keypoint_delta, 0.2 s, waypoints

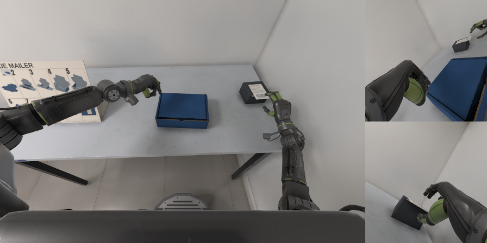R 426 528 488, -9 44 90, -4 -90 43, 54, tips 15 14 125, 24 84 126, 6 83 125, -10 40 66, -22 39 60. L -110 463 486, 42 87 27, -54 48 -69, 0, tips 21 -45 80, 17 -48 124, 6 -43 75, -10 -40 66, -23 -38 60. Base. Head 0 55. Camera 1419, 0 82 57, 100 0 0

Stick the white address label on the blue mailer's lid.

R498509519500486507502516493t500506500i500489500m500491500r500500500l500500500 L500499499t500500500i500500500m500500501r500500500l500500501 B500500500
